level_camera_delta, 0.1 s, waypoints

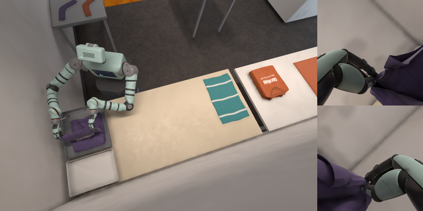R -730 1208 169, 8 79 -60, 10 -61 -79, 0, tips 14 37 102, 19 48 105, 4 45 103. L -489 1207 243, 3 79 -62, -5 62 79, 0, tips 12 -43 101, 19 -48 105, 2 -46 105. Base. Camera 1430, 2 94 34, 100 -3 0

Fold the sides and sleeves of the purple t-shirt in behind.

R512464458500500500500t503527484i497477488m500493496 L512465459500500501500t506476485i498522488m503509495 B500500500
